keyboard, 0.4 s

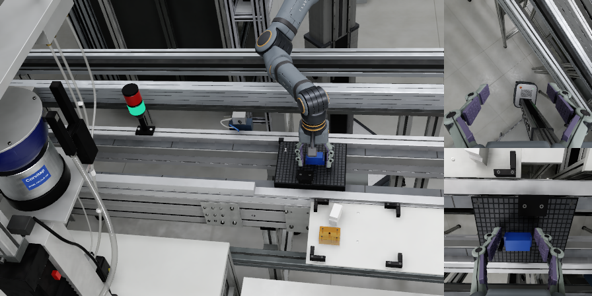R 89 1215 984, 0 100 -5, -98 1 18, 66. L 810 924 1576, 14 94 -32, -73 -13 -68, 106. Camera 1261, -11 75 66, 99 15 0

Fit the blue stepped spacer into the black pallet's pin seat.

R> d3 r50 s7 k3 j1 z18
